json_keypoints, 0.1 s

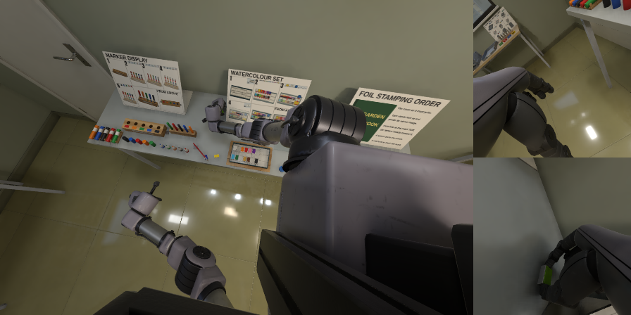R 379 -625 16, -32 -25 -91, 46 -88 8, 13, tips 14 27 124, 22 66 125, 5 43 70, -11 40 62, -27 38 56. L 622 -24 60, 0 0 -100, -100 0 0, 96, tips 15 12 123, 26 -105 124, 5 -106 125, -16 -106 122, -40 -102 103. Base. Camera 170 -51 888, 6 -31 -95, -98 -19 0
{"right": {"points": [417.4, -595.8, 126.1, 371.3, -610.8, 15.2, 386.5, -639.9, 17.6], "thumb": [13.7, 26.7, 124.0], "index": [22.2, 65.9, 125.3], "middle": [5.0, 43.3, 69.9], "ring": [-11.4, 39.9, 61.7], "little": [-27.1, 37.6, 55.7]}, "left": {"points": [622.4, -23.7, 179.9, 564.4, -23.7, 59.8, 680.4, -23.7, 59.9], "thumb": [15.0, 12.0, 123.1], "index": [25.9, -105.4, 124.4], "middle": [5.0, -106.2, 125.3], "ring": [-16.1, -106.3, 121.7], "little": [-39.7, -102.0, 103.2]}, "base": [0.0, 0.0, 0.000]}

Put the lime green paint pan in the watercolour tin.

{"right": {"points": [417.0, -595.5, 135.4, 373.6, -616.1, 24.9, 382.9, -633.7, 26.4], "thumb": [15.8, 36.8, 121.5], "index": [21.2, 56.2, 122.7], "middle": [5.0, 43.3, 67.0], "ring": [-11.4, 39.9, 58.8], "little": [-27.1, 37.5, 54.3]}, "left": {"points": [622.2, -23.5, 179.8, 564.1, -23.5, 59.8, 680.1, -23.5, 59.7]}, "base": [0.0, 0.1, 0.000]}
